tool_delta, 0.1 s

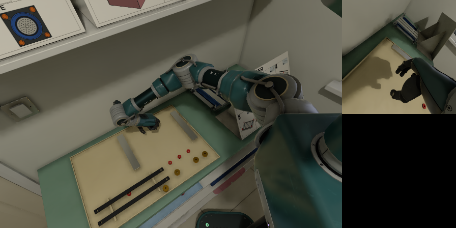R -161 730 533, 1 100 0, 84 0 54, 46, tips 15 16 125, 24 77 126, 6 77 126, -10 41 66, -21 39 59. Base. Camera 1649, -5 76 65, 100 7 0

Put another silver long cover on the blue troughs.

R497455502500500500500t500499500m500500500r500500500l500500500
